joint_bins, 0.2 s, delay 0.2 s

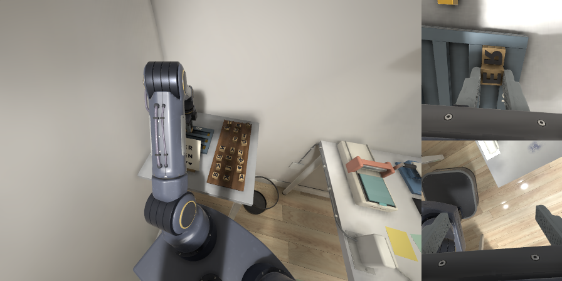R joints 33 -6 16 69 -19 110 -25, 296 -419 1235, 0 0 -100, 0 -100 0, 110. L joints 14 36 -29 85 1 50 74, 442 487 846, 0 0 -100, 93 38 0, 27. Torso joints 477. Base. Head 36 52. Camera 33 45 1484, 50 36 -79, 59 -81 0

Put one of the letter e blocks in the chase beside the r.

128 128 128 128 128 128 128 255 130 130 129 128 129 126 127 51 128 128 128 128 128 128
